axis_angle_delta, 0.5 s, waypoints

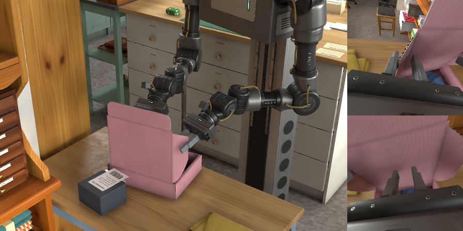R 529 -19 205, 83 37 -42, 42 -91 1, 30. L 491 148 205, 90 1 -43, 1 -100 0, 30. Base. Camera 1425 1277 1109, -55 -68 -47, -78 63 0

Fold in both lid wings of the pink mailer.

right position: -1.1 -0.5 0.7
left position: -0.3 -0.1 0.1; gripper: 3.0
base: 0.0 0.0 -0.1
